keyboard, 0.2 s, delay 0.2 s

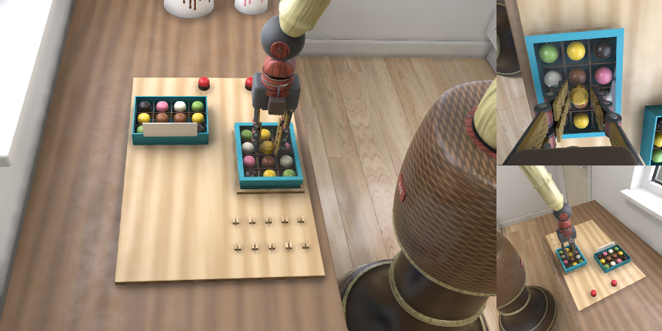R 105 872 865, 0 100 0, -100 0 -5, 34. Base. Camera 1722, 5 74 67, 100 -7 0

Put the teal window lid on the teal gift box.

> r5 z4
